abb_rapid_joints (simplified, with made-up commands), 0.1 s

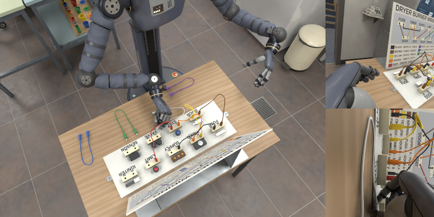R joints 29 46 -77 113 -30 -80 43, 491 -251 15, 45 -66 -60, 88 45 17, 5, tips 15 32 125, 15 61 126, 7 44 74, -10 40 65, -22 39 59. L joints 17 31 3 88 88 -74 0, 539 236 140, -15 -79 -59, -96 25 -9, 96, tips 15 12 123, 21 -106 124, 4 -106 125, -13 -107 122, -28 -104 102. Torso joints 763. Camera 941 -442 1131, -42 20 -89, 51 86 -4
T_ROB_R: MoveAbsJ [29.0,46.1,-77.3,112.8,-30.5,-80.0,42.8], v10, fine, tool0;
T_ROB_R: g_MoveTo 5.3;
T_ROB_R: Set_thumb [14.7,32.2,124.6];
T_ROB_R: Set_index [15.3,61.2,126.0];
T_ROB_R: Set_middle [6.7,43.8,74.1];
T_ROB_R: Set_ring [-9.8,40.2,65.5];
T_ROB_R: Set_little [-21.5,39.2,59.3];
T_ROB_L: MoveAbsJ [16.8,31.4,2.6,88.4,87.8,-74.1,-0.4], v10, fine, tool0;
T_ROB_L: g_MoveTo 96.0;
T_ROB_L: Set_thumb [15.0,12.0,123.1];
T_ROB_L: Set_index [21.1,-105.7,124.2];
T_ROB_L: Set_middle [4.0,-106.2,125.3];
T_ROB_L: Set_ring [-12.5,-106.9,121.5];
T_ROB_L: Set_little [-28.1,-104.4,102.2];
Set_torso [763.3];

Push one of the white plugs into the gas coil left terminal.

T_ROB_R: g_MoveTo 5.2;
T_ROB_R: Set_thumb [14.6,32.3,124.5];
T_ROB_R: Set_index [15.3,61.1,126.0];
T_ROB_R: Set_middle [6.6,43.9,74.1];
T_ROB_R: Set_ring [-9.8,40.2,66.5];
T_ROB_R: Set_little [-21.3,39.1,58.6];
